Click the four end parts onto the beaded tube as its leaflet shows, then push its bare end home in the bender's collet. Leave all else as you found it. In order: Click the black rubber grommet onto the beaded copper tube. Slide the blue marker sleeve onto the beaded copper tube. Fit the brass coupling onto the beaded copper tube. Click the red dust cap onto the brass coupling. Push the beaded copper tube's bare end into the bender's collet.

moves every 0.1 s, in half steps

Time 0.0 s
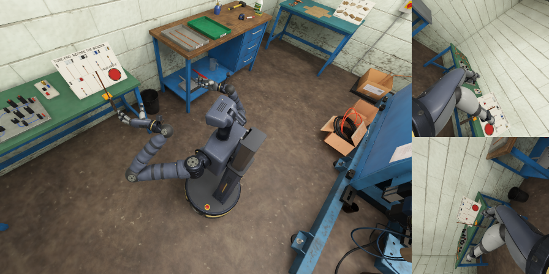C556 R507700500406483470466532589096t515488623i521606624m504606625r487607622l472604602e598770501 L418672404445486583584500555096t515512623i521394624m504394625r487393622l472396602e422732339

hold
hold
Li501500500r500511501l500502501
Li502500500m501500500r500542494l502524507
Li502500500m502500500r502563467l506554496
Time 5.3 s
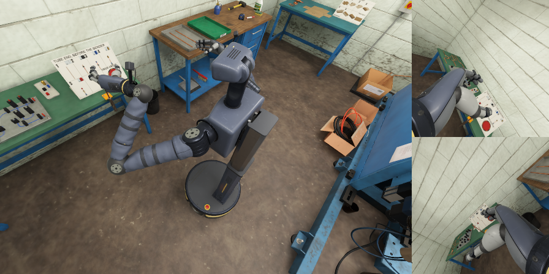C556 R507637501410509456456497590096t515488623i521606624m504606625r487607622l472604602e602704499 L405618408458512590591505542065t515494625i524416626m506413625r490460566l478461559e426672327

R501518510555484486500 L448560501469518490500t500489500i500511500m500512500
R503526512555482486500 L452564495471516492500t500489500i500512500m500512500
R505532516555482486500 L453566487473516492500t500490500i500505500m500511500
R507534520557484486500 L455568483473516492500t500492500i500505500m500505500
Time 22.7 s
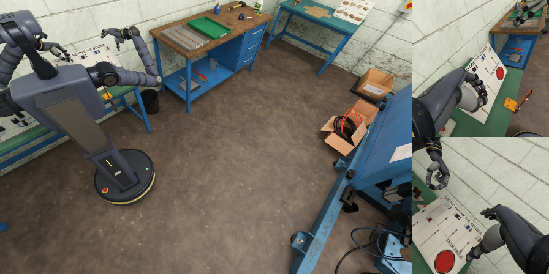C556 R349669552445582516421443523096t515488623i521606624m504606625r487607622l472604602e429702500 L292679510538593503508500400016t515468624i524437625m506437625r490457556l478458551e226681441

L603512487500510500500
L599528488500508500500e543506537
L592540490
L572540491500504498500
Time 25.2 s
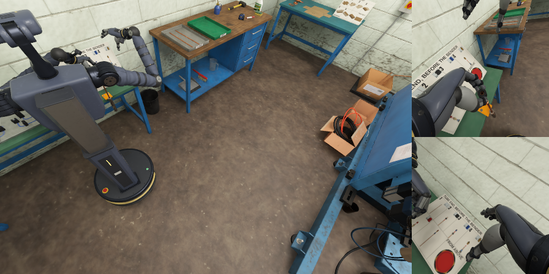C556 R350669552445582516421443523096t515488623i521606624m504606625r487607622l472604602e429702500 L328697508537593502501502400016t515469624i524438625m506437625r490457556l478458551e243689452

L500536500t503473490i498513495m499513495
L500544500m499513494
L500550498t503473489i498514495m499514494r500499499
L500548498l500500499
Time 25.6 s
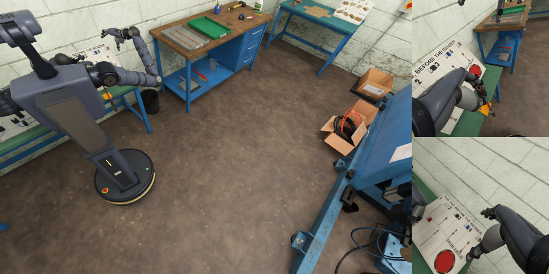C556 R350669552445582516421443523096t515488623i521606624m504606625r487607622l472604602e429702500 L328706507537593502501501400014t515468624i524439625m506437625r490457557l479458552e243695449

L500538500
L500526500
L500516500
L500512500
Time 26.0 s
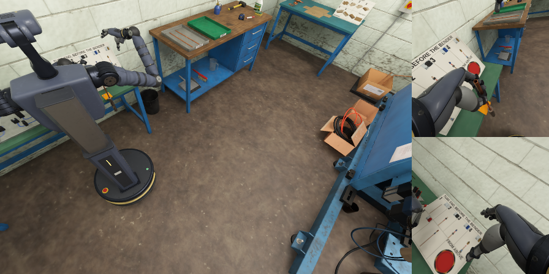C556 R349669552445582516421443523096t515488623i521606624m504606625r487607622l472604602e429702500 L328712508538593502501502400014t515467624i525439625m506437625r490457556l478458551e243698447

L500518500t503470487i496515494m499515493
L498522500t504467485i496517494m499517492e496502496
L498524500t504464482i496519492m500518491
L498520500i497516493
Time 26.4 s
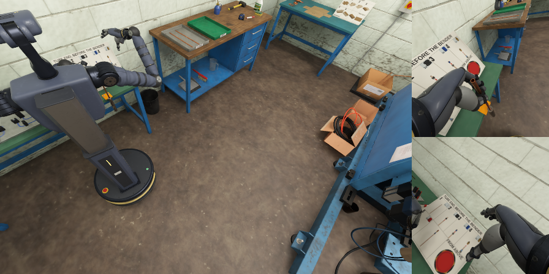C556 R350669551445582516421443523096t515488623i521606624m504606625r487607622l472604602e429702500 L328713508538593503501503400010t519466624i524442624m505438624r490457556l478458551e242698446

L500518498t499466483
Lt498466483
L500516500
hold
L500514500t497474489i497511496m498514495
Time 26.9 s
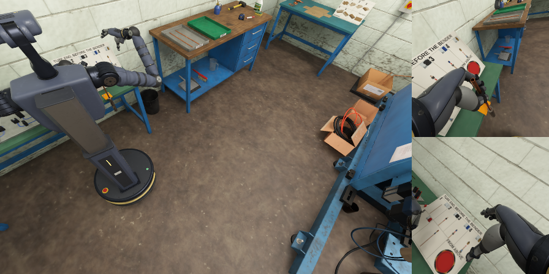C556 R350669551445582516421443523096t515488623i521606624m504606625r487607622l472604602e429702500 L328714508538593503501503400010t520465624i524443624m507438623r490457556l478458551e242698446

L500506498t498491497i499503499m499505499
L500498498t500501500i500499500m501500500
L498498500t500502500i500498500m501498500
Lt500503500i500497500m501497500
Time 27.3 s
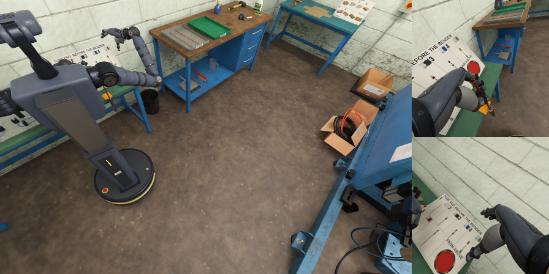C556 R350670552445582516421443523096t515488623i521606624m504606625r487607622l472604602e429702500 L328713508537593502501502400015t520468624i525440625m507436624r490457556l478458551e242698447

Lt500503500i500496500m500496500
L500496498500500502500t497507500i500493500m500494500r500502503l500502504
L502488500499500514500t496505501m499496501r500501503l500501503
L506478502498500526500t496503500i499496501m499500501r500502506l501502506
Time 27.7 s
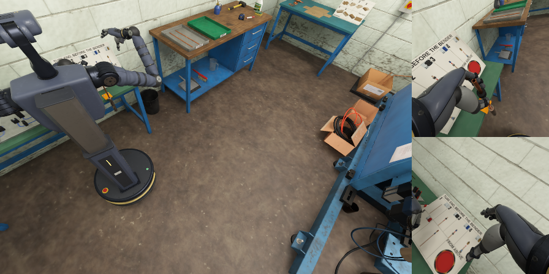C556 R349669552445582516421443523096t515488623i521606624m504606625r487607622l472604602e429702500 L328712507533594502501501400027t518474624i524433625m507430624r490458558l478460553e243696448

L508474501498500532500r500501504
L508476501498500530500l500500503e527436546
L504486500499500518500r500500502l500500502e514452529
Lt499501500r500500502
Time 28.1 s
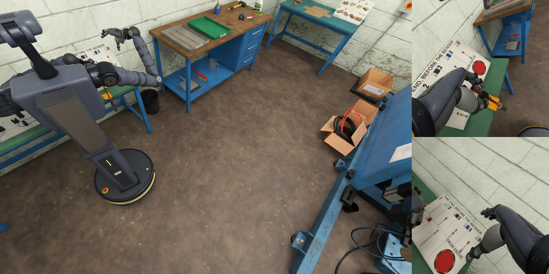C556 R350670552445582516421443523096t515488623i521606624m504606625r487607622l472604602e429702500 L328708508514599500501500400028t516474624i524432626m506432625r490459563l478461558e248685457

L498498498r500500502
L498498500500500500500r500500502l501500501
L500500500t500497500i500505500m500504500r500501502
Lt500496500
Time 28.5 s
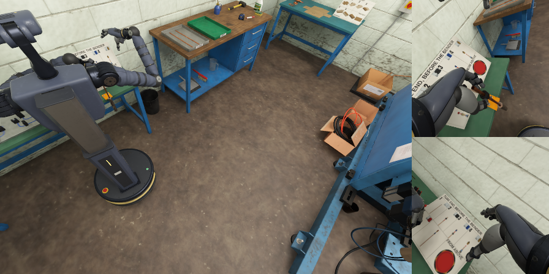C556 R349669552445582516421443523096t515488623i521606624m504606625r487607622l472604602e429702500 L328708508514599500501500400027t515475624i524433626m506433625r490460566l479461559e248684457

Lt500496500i500506500m500504500
Lt500497500i500506500m500504500
Lt500497500i500506500m500504500
Lt500497500i500506499m500504500
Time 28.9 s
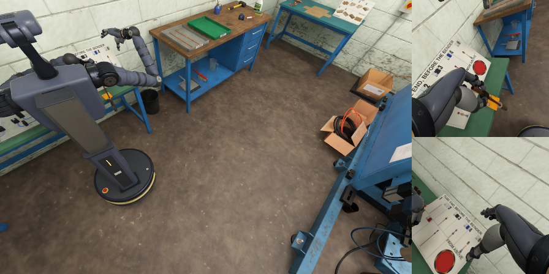C556 R349669552445582516421443523096t515488623i521606624m504606625r487607622l472604602e429702500 L328708508514599500501500400015t515470624i524441626m506438625r490460566l479461559e248684457

Lt500496500i500506499m500505500
Lt500496500i500505500m500505500
Lt500496500i500504500m500499500
Lt499496500i500503500
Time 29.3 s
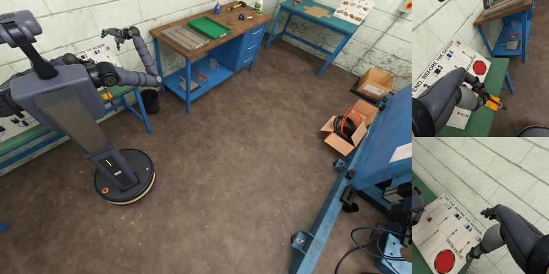C556 R349670552445582516421443523096t515488623i521606624m504606625r487607622l472604602e429702500 L328708508514599500501500400007t516466624i524447625m506441626r490460566l479461559e248684457

Lt500497499i500501499m500503499r500500499
Lt500495498i499502499m500507498r500500497l500500498
Lt501495498
Lt501493498i499502499m499507497r500500497l501500497
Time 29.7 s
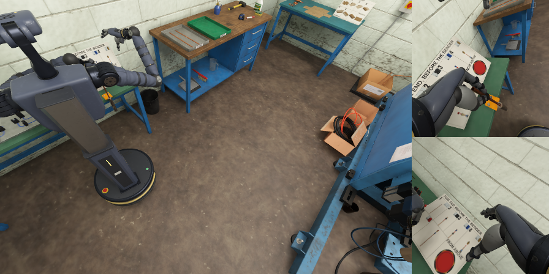C556 R350669552445582516421443523096t515488623i521606624m504606625r487607622l472604602e429702500 L328708508514599501501500400005t515465624i523449625m507441626r490460564l479461558e248684457

Lr500500497
Li500501500r500500497l501499498
Lm500506498r500500497l500500498
Lr500500497l500500498
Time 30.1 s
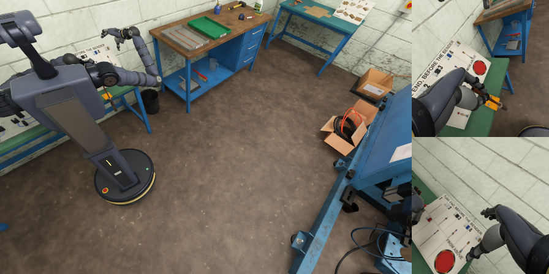C556 R349669552445582516421443523096t515488623i521606624m504606625r487607622l472604602e429702500 L328708508514599501501500400005t515465624i523449625m506441626r490460561l479460555e248684457

L500504500
L500510500r500499498l500499498
L500512500
L500516498t500492497m500507497
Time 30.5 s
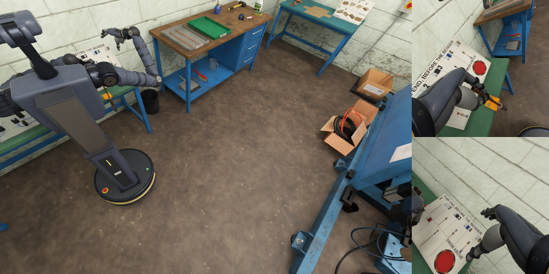C556 R350669551445582516421443523096t515488623i521606624m504606625r487607622l472604602e429702500 L328708508514599501501501400004t516465624i523450625m506442626r490460558l479460552e248685457

L500520498t500490497i499502499r500499499l500499499
L500524500i499503499
L500528500l500499499
L498530498r499499499
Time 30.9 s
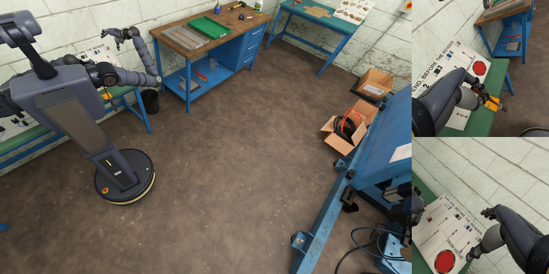C556 R349669551445582516421443523096t515488623i521606624m504606625r487607622l472604602e429702500 L328709508515599502501502400004t515465624i523450625m506442626r490459557l478459552e248685457

L498530498t501489497
hold
hold
L498512498t500495499i500501500m500504499
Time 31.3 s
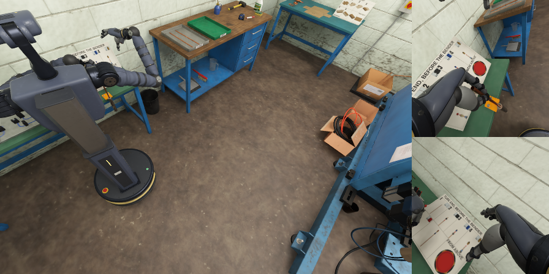C556 R350669551445582516421443523096t515488623i521606624m504606625r487607622l472604602e429702500 L328709508515599502501502400004t515465624i523450625m506442626r490458556l478458551e248686457

L500498498t500501500i500500499m500501500e498480506
L502496500t500502500i500499500m500499500e496476506
L500492500t500503500i500497500m500497500e498482504
L500472498t500503500i500496501m500495500e495468508
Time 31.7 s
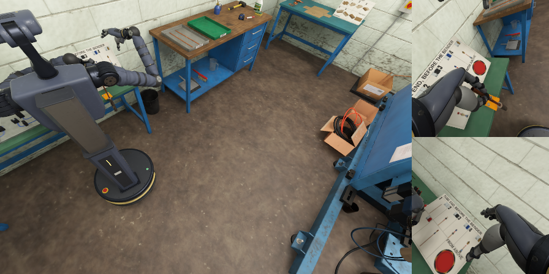C556 R350669552445582516421443523096t515488623i521606624m504606625r487607622l472604602e429702500 L328707508514599500501500400009t515468624i523448625m506439626r490458556l478458551e247682458

L498450498t500508500i500487500m500492499r500500502l500501501e495440514
L500422500t500510500i500483500m500490499r501503503l500500503e489400517
L496402502t500507500r500501506l500501504e491390513
L482396503500498500500r500501504l501503504e490414503
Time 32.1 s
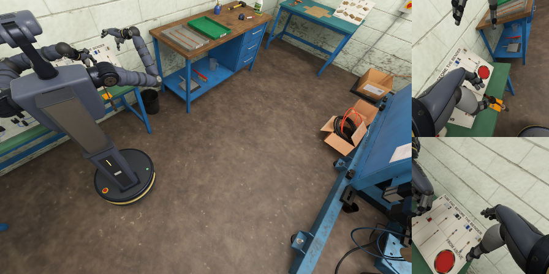C556 R350670552445582516421443523096t515488623i521606624m504606625r487607622l472604602e429702500 L327690508514599501502500400032t515477624i523431625m506429625r490460561l478459555e245664461

L462404502500496498500i500497500m500499500r500501503l501502504e479444491
L434432506502484496500r500500502l501501504
L410464510504472494500r500500502
L397486513504468494500r500500502
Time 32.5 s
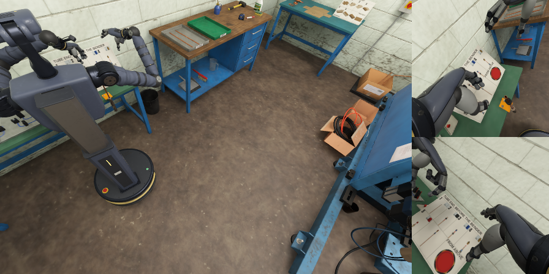C556 R350670552445582516421443523096t515488623i521606624m504606625r487607622l472604602e428702499 L312677510517598505516502401034t515478624i523429625m506429625r490460564l479461559e238656456

L391498513504468494500r500500502
L390504511506468494500
L390504511506470494500r500499501
L391504513504470494500
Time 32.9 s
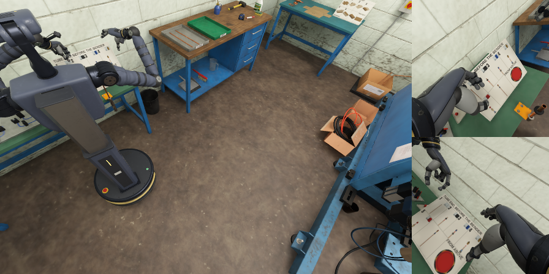C556 R349669552445582516421443523096t515488623i521606624m504606625r487607622l472604602e428702500 L288677513520597513539504408034t515478624i523429625m506429625r490460566l479461559e225660445

L391504513504470494500e454510447
L393504513506470496500e458504447
L393504513506470496500
L393508513504468494500
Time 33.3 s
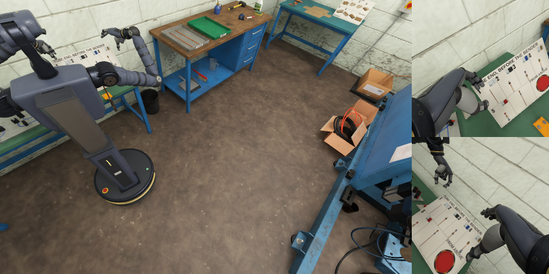C556 R350669552445582516421443523096t515488623i521606624m504606625r487607622l472604602e429702500 L265678516521596521559505419034t515478624i523429625m506429625r490460566l479461559e216662434

L392516511504468494500
L397530513506470494500e481532461
L405546512506474494500e486540463
L414562510504476496500
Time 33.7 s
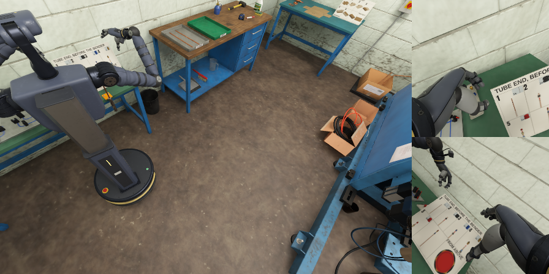C556 R349669552445582516421443523096t515488623i521606624m504606625r487607622l472604602e429702500 L243686519520594528575504434034t515478624i523429625m506429625r490460566l479461559e212669425

L420572509504478498500
L428582509504480498500
L432586508504482496500
L434586506502482496500
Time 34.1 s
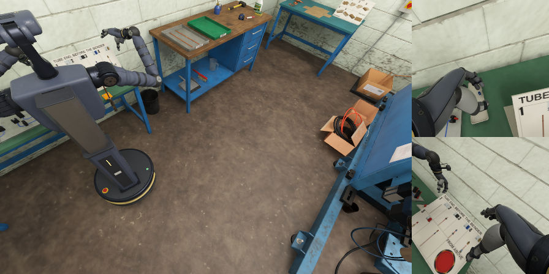C556 R349669552445582516421443523096t515488623i521606624m504606625r487607622l472604602e429702500 L227704521519593533584503445034t515478624i523429625m506429625r490460566l479461559e211678418

L434586506502480496500e503532480
L434586508504480498500e505532484
L434586508504482498500e507532488
L436588506504482496500e510532493
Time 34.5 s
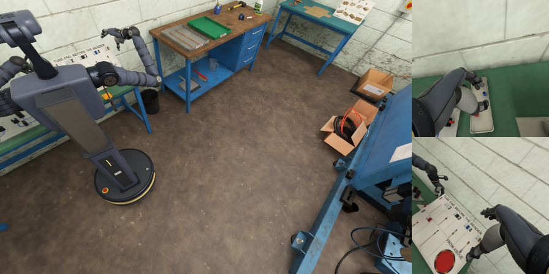C556 R349669552445582516421443523096t515488623i521606624m504606625r487607622l472604602e429702500 L213722522516592537591501458034t515478624i523429625m506429625r490460566l479461559e212685414

L438588508504482496500e512532499
L450592507504484498500e516536503
L464594504502488500500e518536505
L482582501
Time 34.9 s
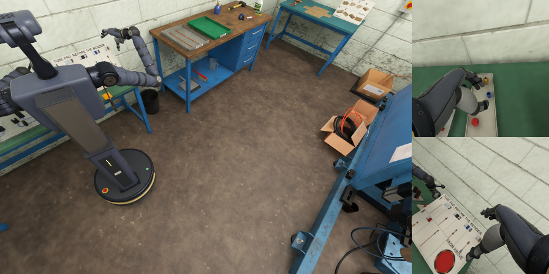C556 R349669552445582516421443523096t515488623i521606624m504606625r487607622l472604602e429702500 L203743523514591539594500467034t515478624i523429625m506429625r490460566l479461559e215692415

L496560500
L500530500
hold
L500500500
hold
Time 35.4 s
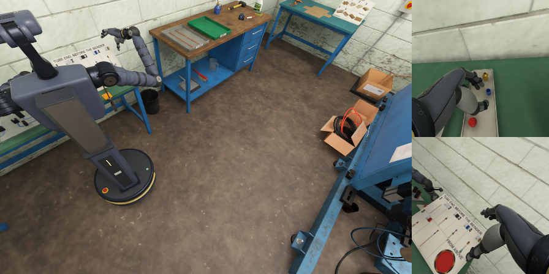C556 R349669552445582516421443523096t515488623i521606624m504606625r487607622l472604602e429702500 L203748524514591540594500467034t515478624i523429625m506429625r490460566l479461559e217695415

L500502502t500497500i500503500m500504500
L497512510t500496500m500505500
L493522520t500496500i500503500m500505500
L491528523t499500500i500499500m500501500
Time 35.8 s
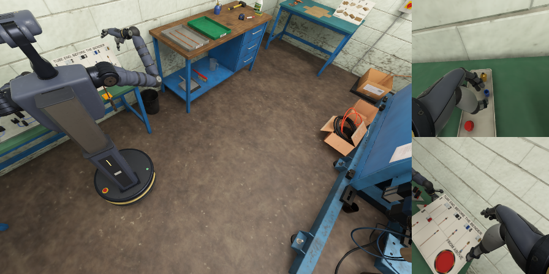C556 R349669552445582516421443523096t515488623i521606624m504606625r487607622l472604602e429702500 L202752526514591540594500467026t515474624i523432625m506434625r490460566l479461559e218696418

L493526520t500496499i500501500m500502499r500500499l500500499
L497524514t500498500i500502500m500501500r499500500l500499500
L501520508i500500501m500501500r499500500l500499500
L502512504t500495499i500502499m500503499r500500498l500500499
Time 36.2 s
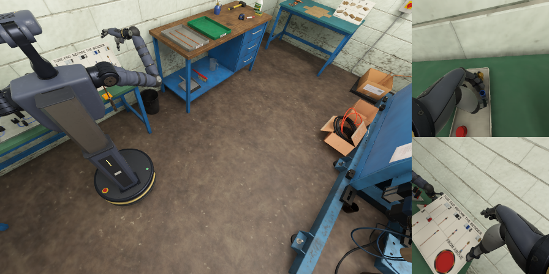C556 R349669552445582516421443523096t515488623i521606624m504606625r487607622l472604602e429702500 L201757529514591540594500467023t515472624i523432625m506435625r489460566l479460559e221698422

Lt500500501i501500500m500501500r501500500l500501500
L500500500t500496500i500502500m500502500r501500500
Lt501493498i499504499m500503499r500499498l501499498
Lt500497500i500503500m500502501r500500501l500500501
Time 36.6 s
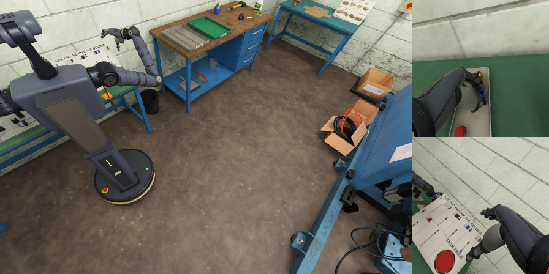C556 R349669552445582516421443523096t515488623i521606624m504606625r487607622l472604602e429702500 L201757529514591540594500467013t516466623i523436624m506438624r490459564l479461558e222698422

Lt499499501i500503501m500503501l500500501
Lm500503501
Lt500497500i500504500m500505500
Lt500499500i500506500m499500500
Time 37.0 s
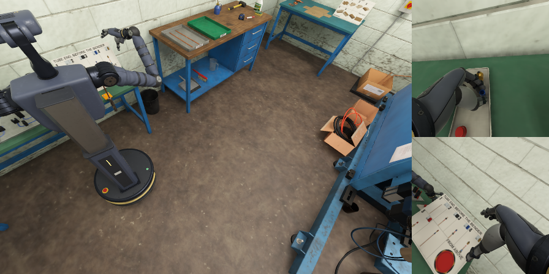C556 R350669552445582516421443523096t515488623i521606624m504606625r487607622l472604602e429702500 L201756529514591540594500467011t515466625i524440626m506441626r490460566l478461559e222698422

Li500506500m500499500
Li500506500
Lt500494499i500502499m500503499
Lt501490497i499502498m500505498r500500497l501499498
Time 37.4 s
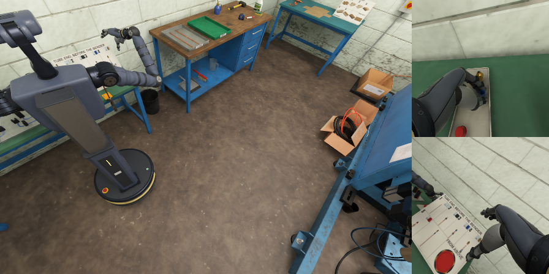C556 R350669552445582516421443523096t515488623i521606624m504606625r487607622l472604602e429702500 L201757529514591540594500467009t515466625i524442626m506441625r490460566l479461559e222698422

Lt501489497i499502498m500505498
Li499505498m500505498r500500497l501500497
Lr500500497l500500498
Ll500500498
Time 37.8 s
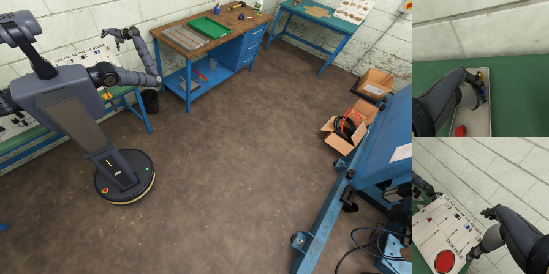C556 R350669552445582516421443523096t515488623i521606624m504606625r487607622l472604602e429702500 L201757529514591540594500467008t515465624i524442625m507441625r490460562l479460556e222698422

Lr500500497l500500498
hold
L500496500r500500497l500499498
L500476500
L500450500r499499498l500499498e484476495
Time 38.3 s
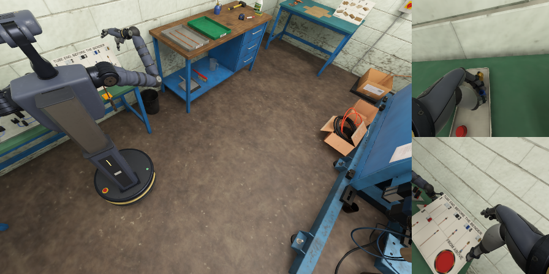C556 R349670552445582516421443523096t515488623i521606624m504606625r487607622l472604602e429702500 L201755529514591540594500467008t515465624i524442625m507441625r491460558l479459553e221698422

L502420500e476464494
L506398500e475460492
L516390497500504500500t502490497r500499499l500499499e475460492
L524390494500508498500i499506498m499506498e477458491
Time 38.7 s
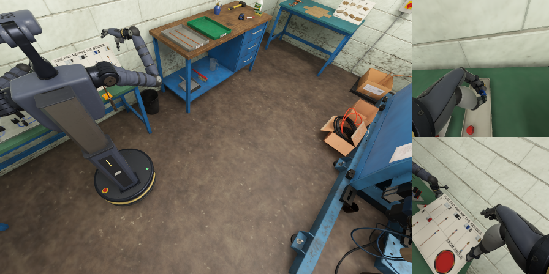C556 R349669552445582516421443523096t515488623i521606624m504606625r487607622l472604602e429702500 L203735529514591540594501466008t515465624i524442625m507441625r490459557l478459552e216690420

L528394494500508498500t502488496r500499499e480458495
L530392494500508500500t502487496r500498499l500500499
L532392494498510500500i498506498
L534392494498510500500t502488496i498507498m500506498
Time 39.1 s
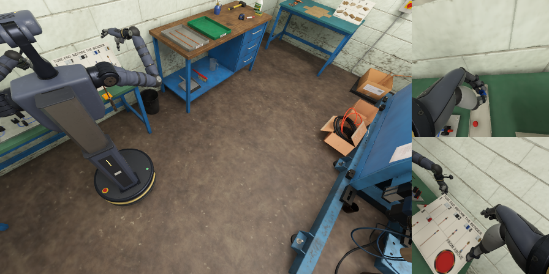C556 R349669552445582516421443523096t515488623i521606624m504606625r487607622l472604602e429702500 L209711528516591539592500460007t515464624i524442625m506442625r490457556l478458551e212681419

L534394494500508500500
L534394494500508498500e493452509
L546400491500510498500e495450512
L563412488500514500500
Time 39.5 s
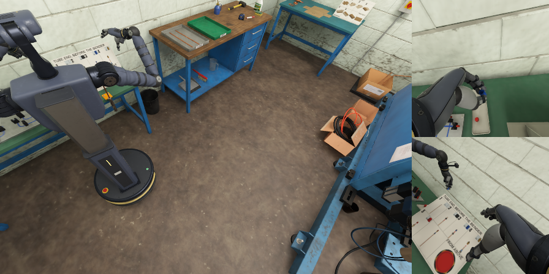C556 R349669552445582516421443523096t515488623i521606624m504606625r487607622l472604602e429702500 L218688526519590538589500455007t515464624i524442626m506442626r490457556l478458551e211671422

L583436485500522500500
L595458482498530500500
L603480479498532500500
L607494479500532500500
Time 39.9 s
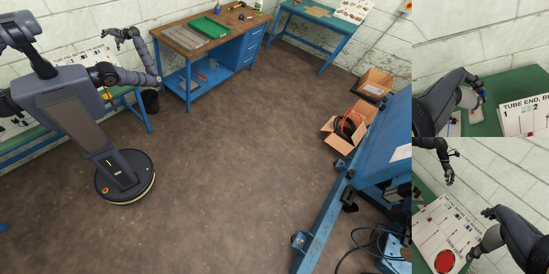C556 R350669552445582516421443523096t515488623i521606624m504606625r487607622l472604602e429702500 L238678522526591533579500438007t515464624i524442626m506442626r490457556l478458551e211668424

L607500479500532498500
L609500479500532498500e509500517
L609500479500530500500
L609500479500530500500
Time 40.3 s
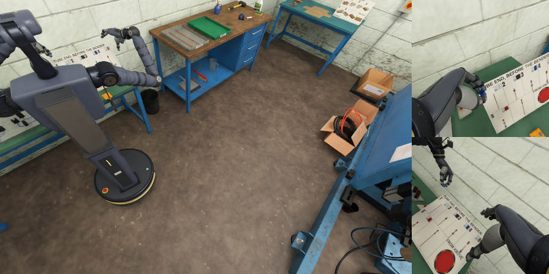C556 R349669552445582516421443523096t515488623i521606624m504606625r487607622l472604602e429702500 L262678517533591527562501422007t515464624i524442626m506442626r490457556l478458551e214668428

L609502479500530498500
L609500479500530498500
L609500479498530500500
L609500479500532500500
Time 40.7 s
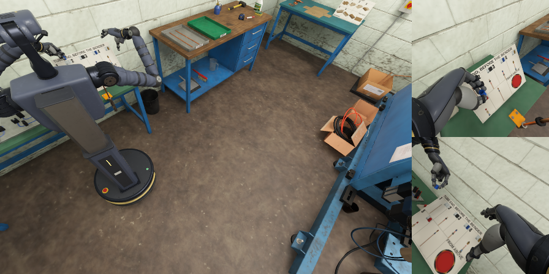C556 R349669552445582516421443523096t515488623i521606624m504606625r487607622l472604602e429702500 L286678513538591518543500410007t515464624i524442626m506442626r490457556l478458551e219669437

L609504479500532500500e535498544
L607510481500530498500e539500544
L603526481500524498500
L595540482500518500500
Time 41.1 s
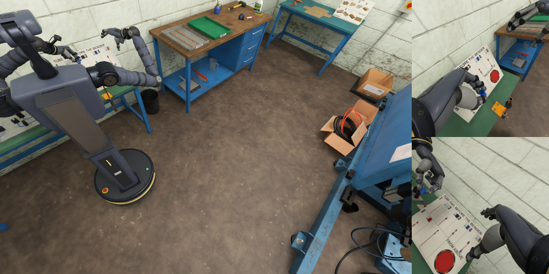C556 R350669552445582516421443523096t515488623i521606624m504606625r487607622l472604602e429702500 L309681508541591510523500403007t515464624i524442626m506442626r490457556l478458551e228670447

L575540483500514500500
L551532489500510500500
L526518494
L508506497
